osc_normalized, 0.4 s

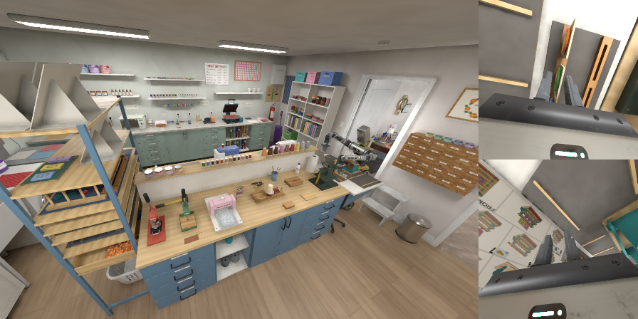R 557 -127 175, 13 23 -96, -94 34 -4, 24. L 595 285 58, 0 26 -97, 98 17 5, 24. Base. Camera 2382 1673 1199, -23 -84 -49, -97 24 5

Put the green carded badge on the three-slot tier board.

[0.000, 0.000, 0.000, 0.000, 0.000, 0.000, 0.57, 0.000, 0.000, -0.002, 0.000, 0.000, 0.000, 0.99, 0.000, 0.000, 0.000]
